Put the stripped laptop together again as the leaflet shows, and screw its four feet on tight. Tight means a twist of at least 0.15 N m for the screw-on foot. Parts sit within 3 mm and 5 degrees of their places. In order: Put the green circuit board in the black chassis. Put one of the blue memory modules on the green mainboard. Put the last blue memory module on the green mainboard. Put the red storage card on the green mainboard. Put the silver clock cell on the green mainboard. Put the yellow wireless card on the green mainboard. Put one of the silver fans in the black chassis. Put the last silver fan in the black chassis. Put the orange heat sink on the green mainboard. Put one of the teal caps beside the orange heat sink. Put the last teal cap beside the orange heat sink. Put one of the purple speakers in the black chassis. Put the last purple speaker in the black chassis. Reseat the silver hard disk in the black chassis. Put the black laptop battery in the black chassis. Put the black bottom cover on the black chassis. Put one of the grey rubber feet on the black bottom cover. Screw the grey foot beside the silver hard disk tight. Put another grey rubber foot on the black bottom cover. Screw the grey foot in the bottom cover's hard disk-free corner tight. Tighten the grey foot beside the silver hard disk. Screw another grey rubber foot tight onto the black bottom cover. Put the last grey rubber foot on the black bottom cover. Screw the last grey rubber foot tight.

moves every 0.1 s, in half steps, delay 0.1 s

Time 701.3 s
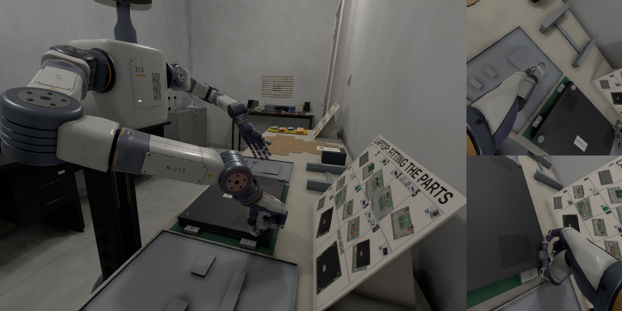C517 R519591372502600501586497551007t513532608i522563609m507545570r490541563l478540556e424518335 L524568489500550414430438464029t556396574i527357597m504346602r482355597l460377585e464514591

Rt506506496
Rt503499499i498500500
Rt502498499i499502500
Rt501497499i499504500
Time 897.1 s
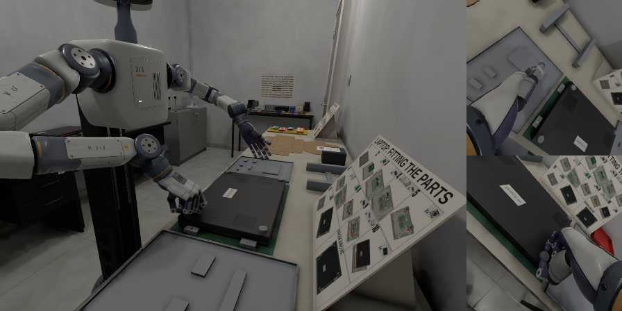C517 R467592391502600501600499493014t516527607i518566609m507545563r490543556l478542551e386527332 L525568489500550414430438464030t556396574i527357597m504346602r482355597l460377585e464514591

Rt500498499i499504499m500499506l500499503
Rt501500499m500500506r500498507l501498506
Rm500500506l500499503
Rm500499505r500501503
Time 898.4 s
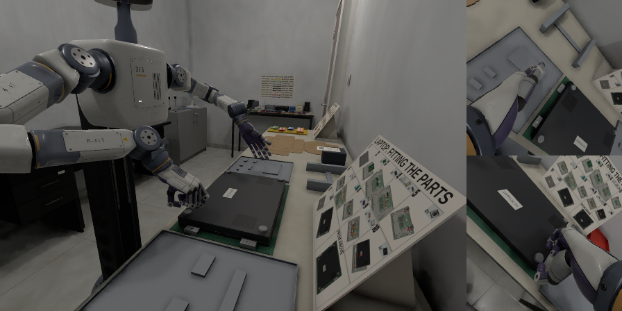C517 R468583389501600501600499494023t517520606i517573608m506544574r490540566l479539559e385523330 L525568489500550414430438464030t556396574i527357597m504346602r482355597l460377585e464514591

R504456449500482503500t499496501i499504500
R504462440500480503500t499493507i499511511
R503466437500480500500t499494509i499509512
R505466439500480500500t500489513i500515513
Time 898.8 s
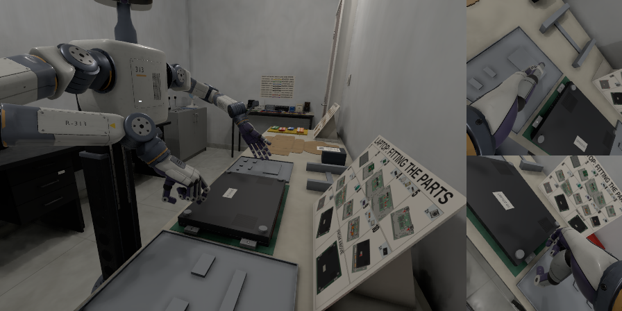C517 R469575377500600500600500508038t515512614i515586619m506544574r490540566l479539560e378510327 L525568489500550414430438464030t556396574i527357597m504346602r482355597l460377585e464514591

R506464440500480500500t500488510i500507505
R505466444499480502500t502488506i500508502
R503470450499482502500
R501478462500486500500t500492500i500509499
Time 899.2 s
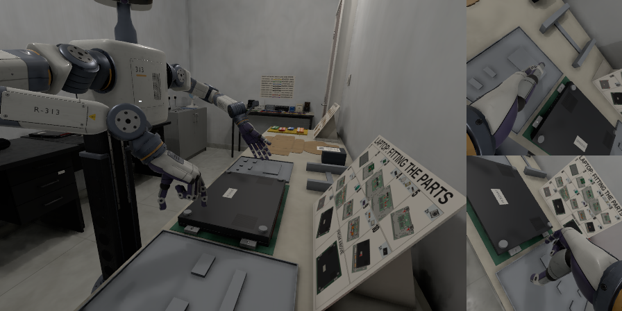C517 R470568366499600500598501522058t517497625i515598625m506544574r490540566l479539560e372502327 L525568489500550414430438464030t556396574i527357597m504346602r482355597l460377585e464514591

R500486472500490500500t498491499i500508499
R500494484t498492498
hold
hold
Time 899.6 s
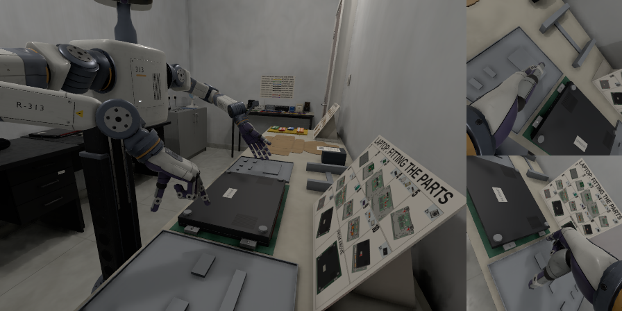C517 R470566362499600500596501526071t515488623i515605624m506544574r490540566l479539560e371500327 L525568489500550414430438464030t556396574i527357597m504346602r482355597l460377585e464514591

hold
hold
hold
hold
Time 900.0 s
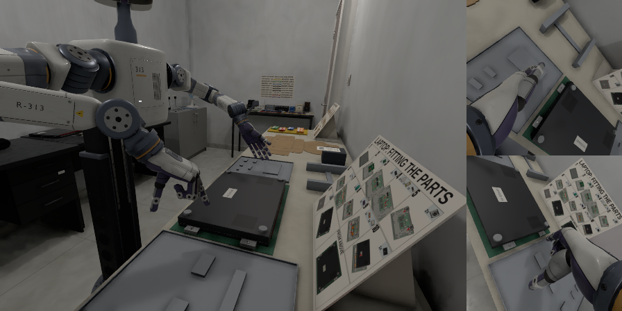C517 R470566362499600500597501526071t515488623i515604624m506544574r490540566l479539560e371500327 L525568489500550414430438464030t556396574i527357597m504346602r482355597l460377585e464514591

hold
hold
hold
hold
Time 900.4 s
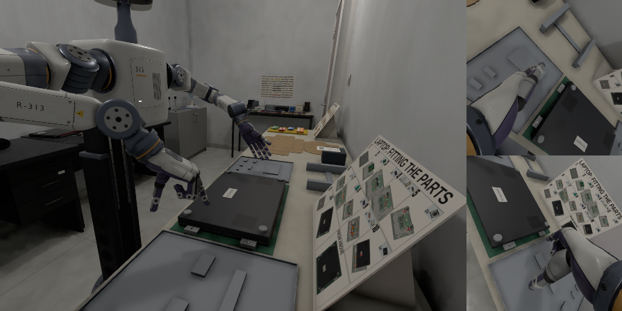C517 R470566362499600500597501526071t515488623i515604624m506544574r490540566l479539560e371500327 L525568489500550414430438464030t556396574i527357597m504346602r482355597l460377585e464514591

hold
hold
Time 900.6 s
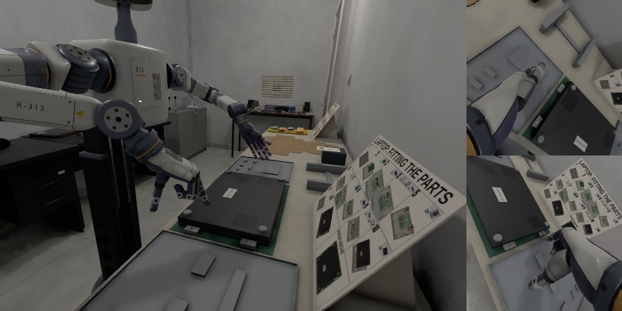C517 R470566362499600500597501526071t515488623i515604624m506544574r490540566l479539560e371500327 L525568489500550414430438464030t556396574i527357597m504346602r482355597l460377585e464514591

hold
hold
hold
hold
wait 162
done
